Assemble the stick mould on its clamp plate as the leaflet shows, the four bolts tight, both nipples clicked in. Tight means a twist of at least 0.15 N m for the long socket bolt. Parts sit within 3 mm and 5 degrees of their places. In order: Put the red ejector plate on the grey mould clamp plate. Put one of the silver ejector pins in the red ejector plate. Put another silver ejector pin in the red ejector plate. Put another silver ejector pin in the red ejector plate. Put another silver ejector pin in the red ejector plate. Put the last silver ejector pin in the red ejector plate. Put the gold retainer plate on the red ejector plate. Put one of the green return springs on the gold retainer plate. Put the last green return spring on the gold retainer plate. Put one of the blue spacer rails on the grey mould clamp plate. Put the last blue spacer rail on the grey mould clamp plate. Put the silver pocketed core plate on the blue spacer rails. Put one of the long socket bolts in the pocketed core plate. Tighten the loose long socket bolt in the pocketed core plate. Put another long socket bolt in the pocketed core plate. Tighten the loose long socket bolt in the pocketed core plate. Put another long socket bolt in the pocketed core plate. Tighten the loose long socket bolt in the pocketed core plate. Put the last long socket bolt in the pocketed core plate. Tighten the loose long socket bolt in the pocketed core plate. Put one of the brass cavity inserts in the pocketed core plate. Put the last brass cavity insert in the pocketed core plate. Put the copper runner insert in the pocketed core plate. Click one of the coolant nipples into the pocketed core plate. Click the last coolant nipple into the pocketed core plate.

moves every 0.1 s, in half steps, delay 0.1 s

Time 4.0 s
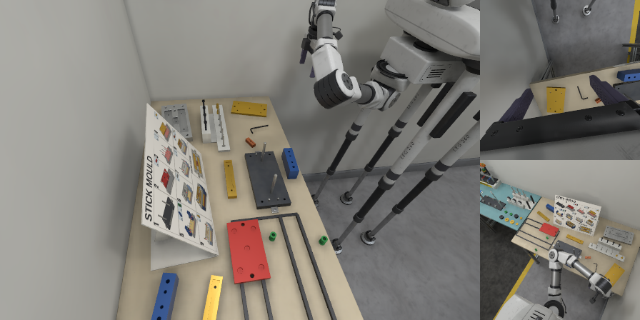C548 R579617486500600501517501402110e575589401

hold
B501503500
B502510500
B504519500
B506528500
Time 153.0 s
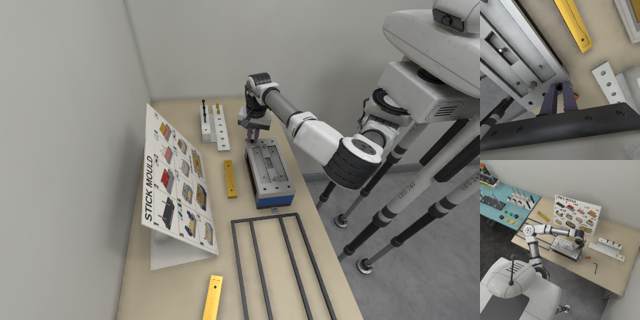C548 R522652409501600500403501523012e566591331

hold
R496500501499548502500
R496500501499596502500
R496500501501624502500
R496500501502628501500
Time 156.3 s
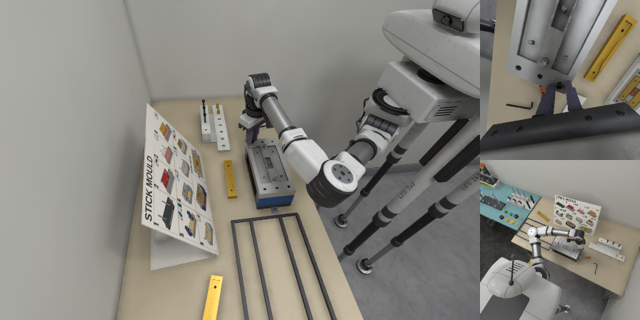C548 R522652410500600501430501428021e561609330

hold
R500500500500452500500
R500500500500404500500
R500498500500376500500
R502498499500374500500
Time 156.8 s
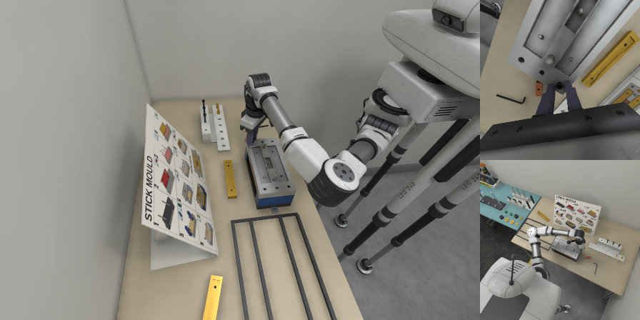C548 R522652410499600501465501406021e562605330

R501500498501374498500
R501500498501376498500
R500500500502376501500
R500500500500374500500
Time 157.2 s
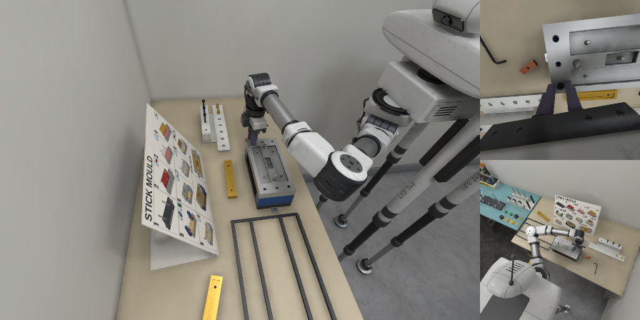C548 R521652410500600500548501413021e564599330

R500500500500374500500
R498500499500374500500
R501500498502374501500
R501498498502374501500e508484500
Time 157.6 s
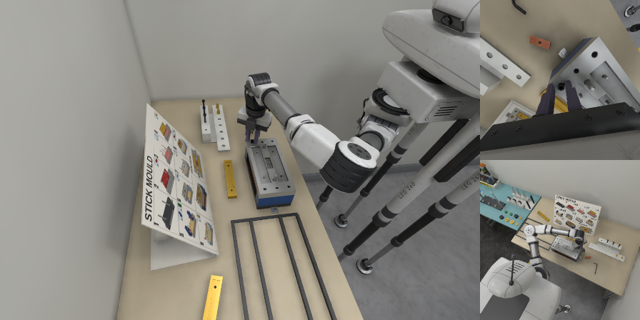C548 R521652410499600500598501481021e566591331

R500500500502376501500e504492501
R499500502501376498500e502492501
R500500500501374498500e500500500
R502500501500374500500
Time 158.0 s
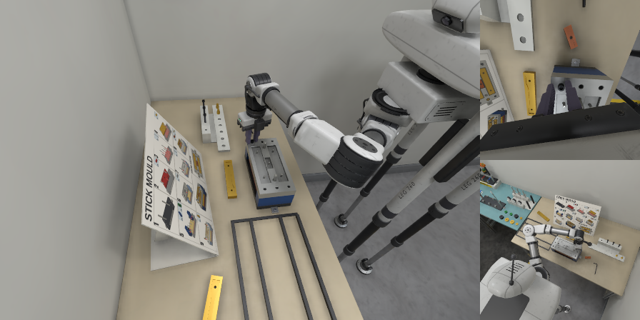C548 R521652409500600500578500562021e566589331

R500500500500374500500e499508498
R500498500500374500500e500500500
R499500502502374501500e497514497
R500502500500376500500e500500500
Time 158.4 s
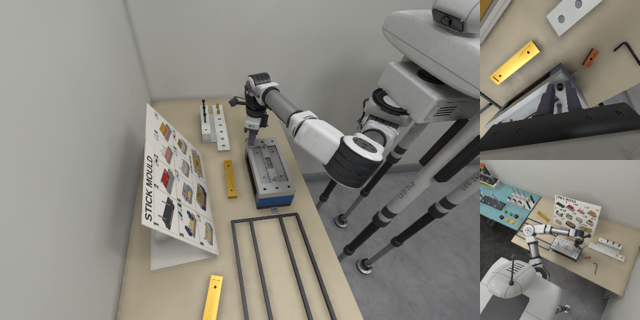C548 R521652409500600500503500600021e566590331

R500502500500376500500e501492502
R500500500500374500500e499496502
R500498500500374500500e499496502
R499498502500382500479e499496502
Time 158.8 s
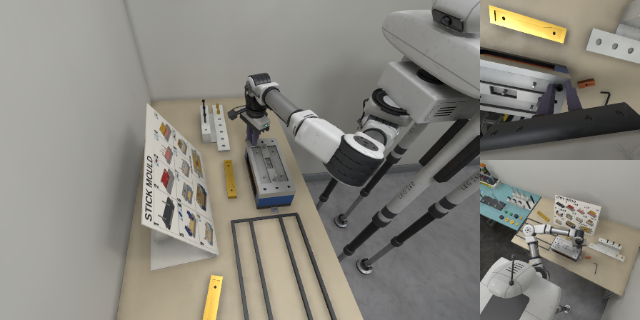C548 R521652409500600500426500567021e566589331

R498500499500416500500
R498500499500456500500
hold
R500500500
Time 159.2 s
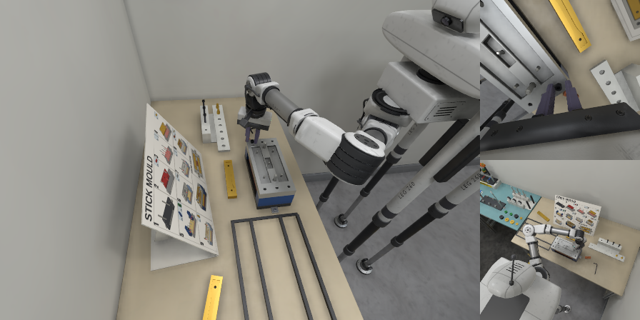C548 R522652409500600500403500523017e567588331

R495500503501500502500
hold
hold
hold
hold
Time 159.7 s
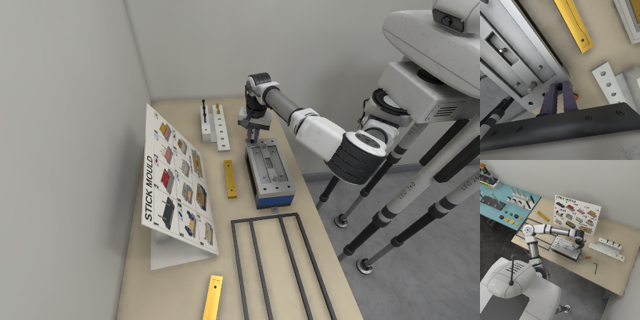C548 R522652409501600500403501523012e567588331

R495500503502548501500
R495500503502598501500e488540493
R495500503501626502500
R495500503501626502500
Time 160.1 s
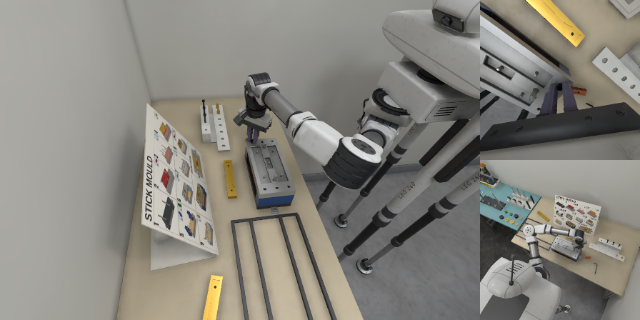C548 R522652409501600500427501568012e565593330

R495500503501626502500
R495500503501628502500
R498500501501628502500e490542497
R498500501501628502500
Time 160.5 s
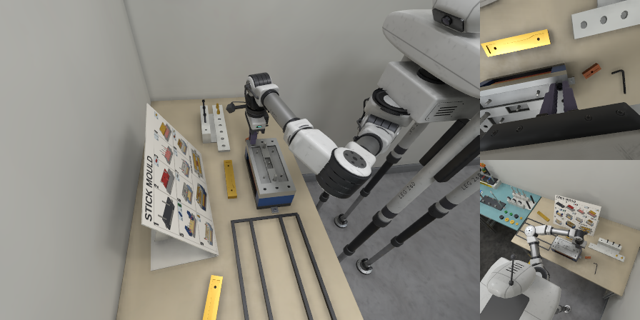C548 R521652409500600499504501600012e563600330

R498500501499628502500
R498500501499628502500
R496502501500628500500
R496502501500628500500
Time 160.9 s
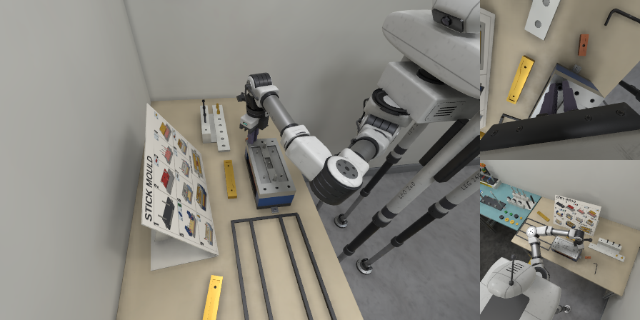C548 R521652410500600499579501562012e562606330

R496502501500628500500e501500498
R496502501501628502500
R496502501501628502500
R496500501499628502500e499496502
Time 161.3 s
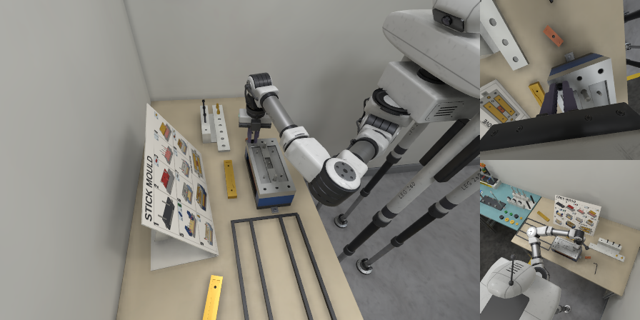C548 R521652410499600500598501480012e561608329

R496500501499626502500e502488501
R496502501499626502500
R496502501500628500500e496516501
R496502501500628500500e502490499
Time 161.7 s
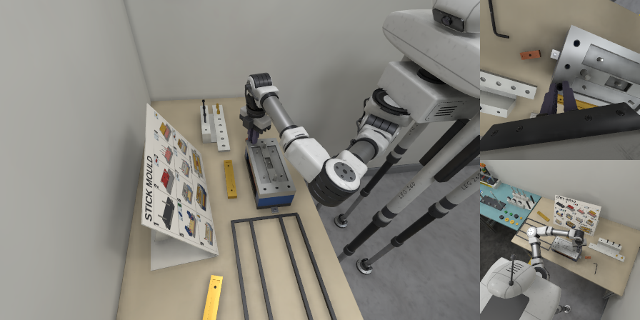C548 R522652410500600500548500412012e561608330

R496502501499628502500
R496502501501628502500
R496502501501628502500
R496502501500620500515
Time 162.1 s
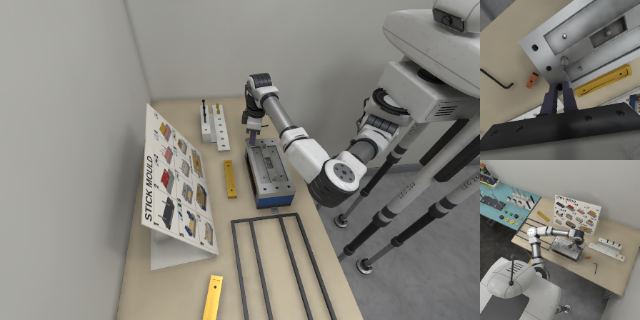C548 R522652410500600501464501407012e561609329

R496502501499586502509
R495500503501546502500
hold
R498500499500504500500
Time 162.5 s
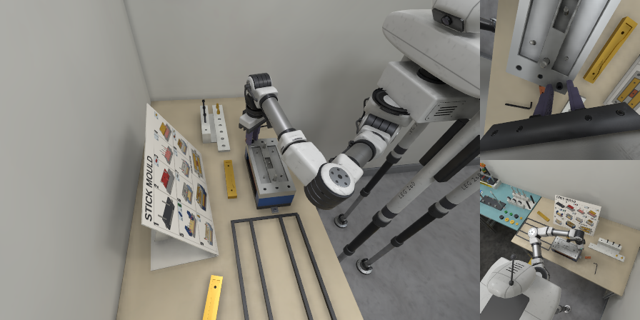C548 R522652410500600501431501428021e560612330

hold
hold
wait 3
R500500500500454500500
R500500500500404500500
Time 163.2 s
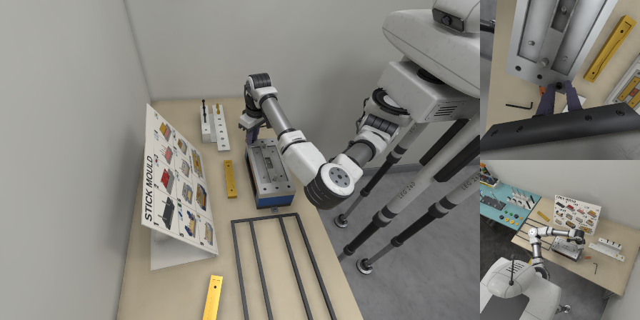C548 R522652410500600501438500422021e561611330

R500500500500376500500
R500500500500376500500
R500500500502376501500
R500500500502374501500
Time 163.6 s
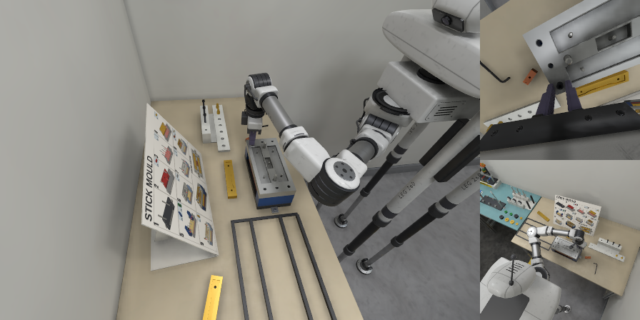C548 R521652410499600500518501402021e562605330

R500500500502374501500
R500500500501374498500
R500500500501376498500
R500500500500376500500
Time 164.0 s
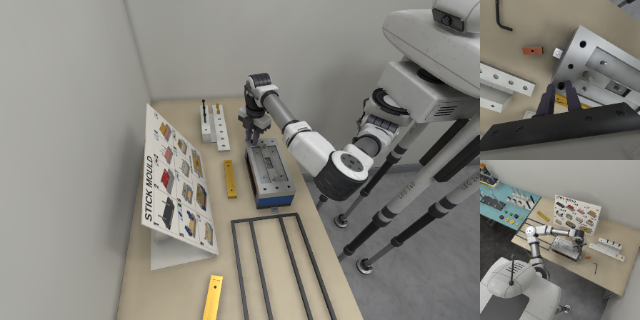C548 R521652410500600500587500450021e563599330

R500500500502376501500
R502500501502374501500
R500500500500374500500
R500500500500374500500e509468506
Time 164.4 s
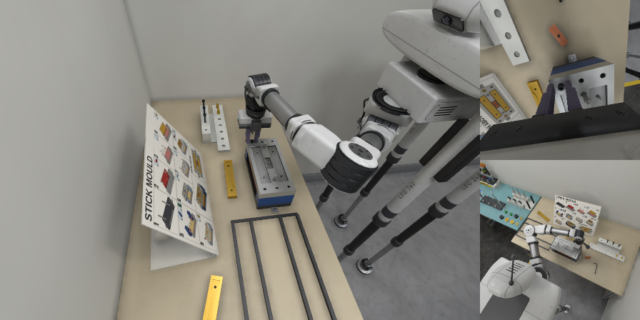C548 R521652410499600500594501533021e566591331

R500500500500374500500e502494501
R500500500502376501500
R499500502502376501500e498506499
R500500500500374500500e500500500
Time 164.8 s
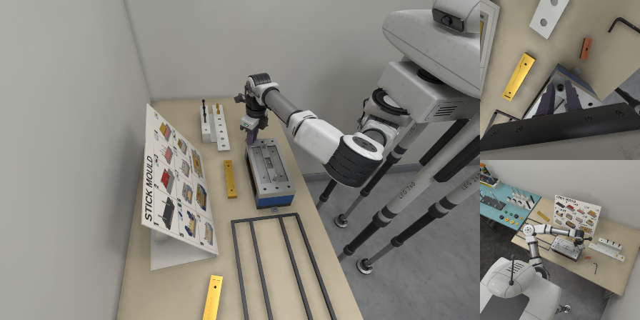C548 R521652409499600500536501593021e566589331

R502500501501374498500e498504499
R500500500500376500500e500500500
R500500500500376500500
R498500499500374500500e500500500
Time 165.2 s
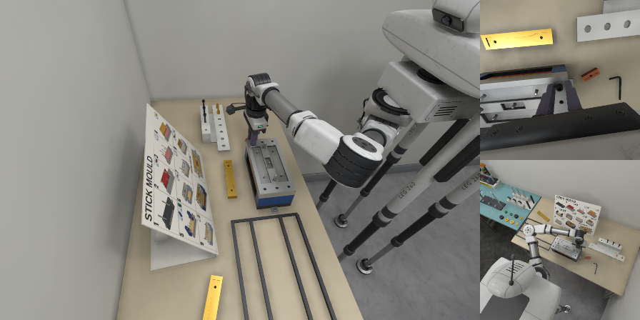C548 R521652409500600500453500588021e566589331

R498498499500374500500e500500500
R499500502502382501479
R500500500500418500500
R500500500500456500500
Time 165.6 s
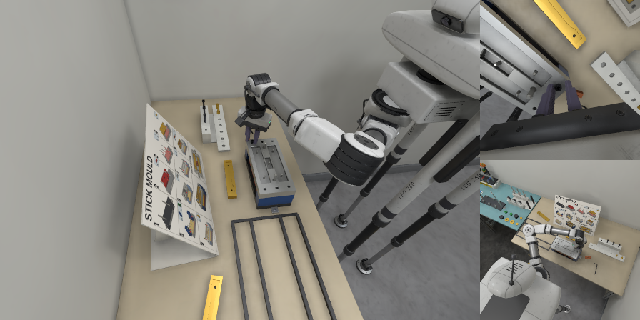C548 R521652409500600500405500530021e567587332

hold
hold
hold
hold
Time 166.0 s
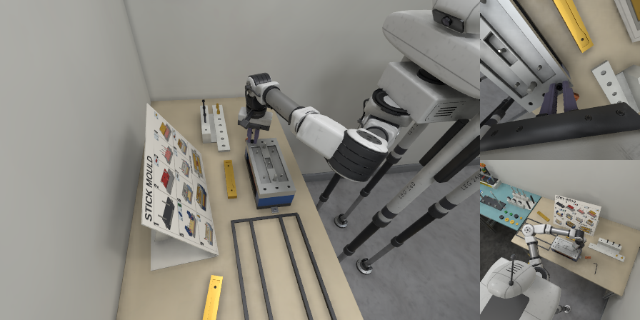C548 R522652409501600500403501524012e567586332

hold
R496500501501548502500
R496500501501596502500
R496500501499624502500
R496500501499628502500e486546492
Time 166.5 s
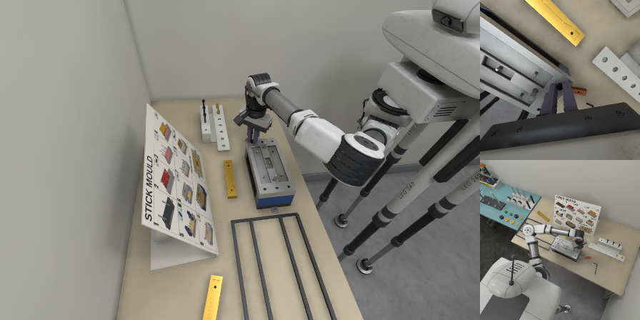C548 R522652409501600500427501568012e566591331

R496500501501628502500
R495500503502628501500
R495500503501628502500
R495500503501628502500
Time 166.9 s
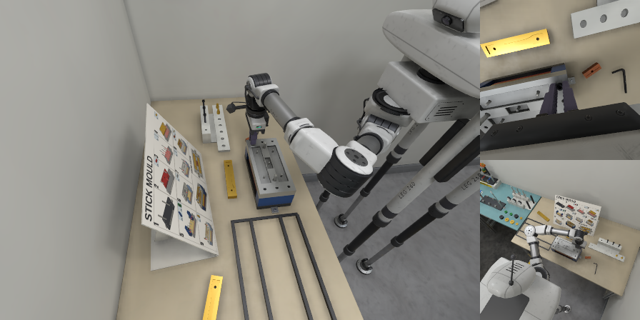C548 R521652409501600499505501600012e564599330

R496500501501628502500
R496500501501628502500
R496500501499628502500e489540501
R496500501500626500500
